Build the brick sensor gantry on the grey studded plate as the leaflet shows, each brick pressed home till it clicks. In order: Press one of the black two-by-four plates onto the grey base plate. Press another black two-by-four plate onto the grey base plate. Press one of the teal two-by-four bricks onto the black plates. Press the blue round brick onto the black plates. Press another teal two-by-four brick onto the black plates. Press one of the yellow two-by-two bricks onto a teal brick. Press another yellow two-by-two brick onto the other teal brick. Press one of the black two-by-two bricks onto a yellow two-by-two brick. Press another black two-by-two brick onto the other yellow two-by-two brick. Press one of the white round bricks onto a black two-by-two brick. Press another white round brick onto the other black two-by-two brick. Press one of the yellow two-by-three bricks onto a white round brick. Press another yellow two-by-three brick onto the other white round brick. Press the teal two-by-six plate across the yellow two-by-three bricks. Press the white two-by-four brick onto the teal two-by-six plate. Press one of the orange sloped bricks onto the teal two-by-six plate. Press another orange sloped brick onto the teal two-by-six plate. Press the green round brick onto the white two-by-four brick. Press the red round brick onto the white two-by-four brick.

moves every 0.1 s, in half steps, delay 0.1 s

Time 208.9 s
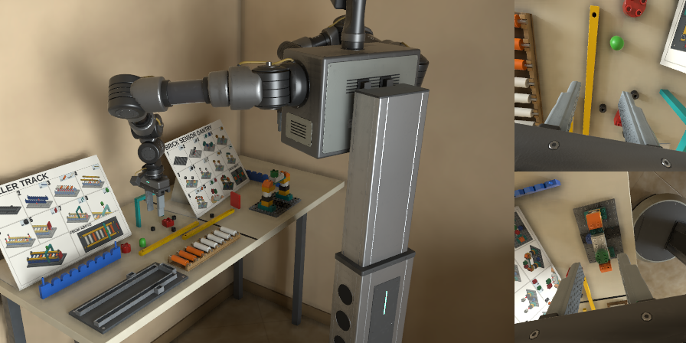C521 R532639721500600500584500445041e586546737 L418689631500600500426500568046e417579584

R534396535 L419558449500510500500
R533394537e551416478 L425556450502508502500
R533396537e549416471 L444550464502506502500
R536396536e547422469 L466542477
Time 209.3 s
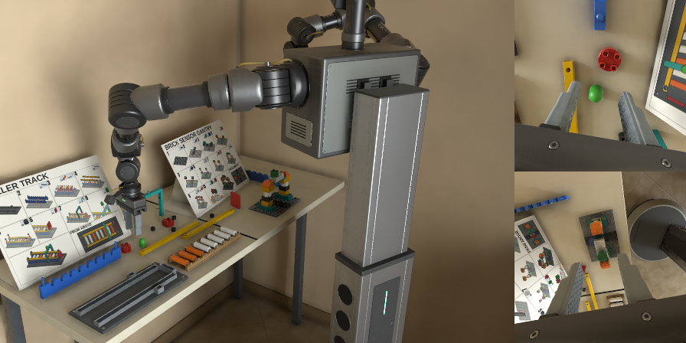C521 R538619729500600500584500445041e597530734 L402700621500600500431501573046e417585581

R534402532e542428466 L486530491
R530412531e534434464
R525430528e524452470 Le503508496
R518452520
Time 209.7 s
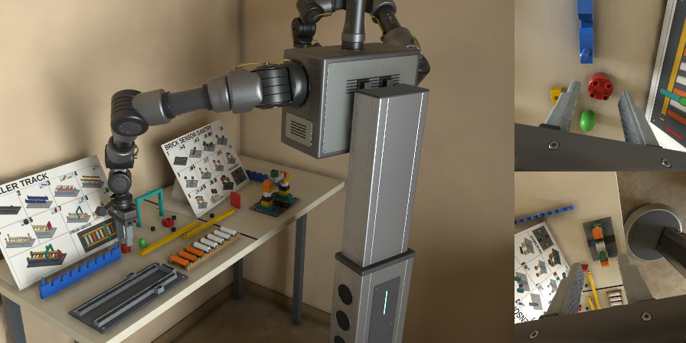C521 R545597736500600500584500445041e607513726 L398707617500600500432500573046e418590583

R512472513 L500500500500500500500
hold
hold
hold
